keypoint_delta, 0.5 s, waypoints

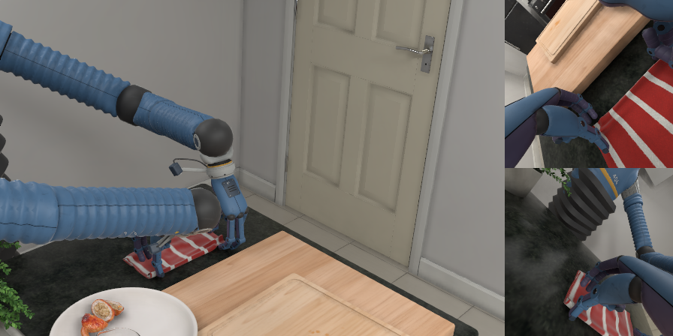R -187 836 1225, -14 98 15, -65 -21 73, 41, tips 15 14 144, 24 70 142, 6 70 142, -9 31 70. L -54 837 1346, -19 96 21, -64 -28 72, 42, tips 15 -13 144, 24 -70 142, 6 -70 142, -9 -32 70. Camera 1777, 1 44 90, 100 -3 0

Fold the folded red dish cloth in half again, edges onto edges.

R496458505512499475518509493t500499500i500500500m500500501r500501500 L479457519520509496514500477t500501500i500500500m500500500r500500500
